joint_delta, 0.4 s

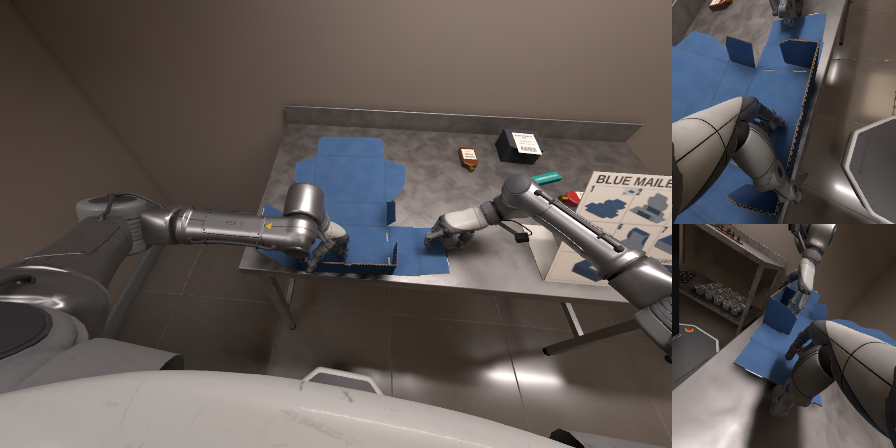R joints 37 49 -45 86 110 -71 -70, 552 -219 21, -16 20 -97, -9 97 22, 28, tips 15 21 123, 17 84 125, 7 47 80, -11 44 72. L joints 43 44 -73 125 44 -76 50, 445 87 42, -35 16 -92, -72 58 37, 103, tips 9 8 133, 25 -111 135, 7 -112 135, -12 -114 131. Torso joints 790. Base. Camera 123 11 679, 57 10 -81, 17 -99 0

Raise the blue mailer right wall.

R479470554398604454390504t500496500i500500500m500500500r500499499 L504495497480529505482501t500498501i500498499m502479496r501500500 T499 B500500500
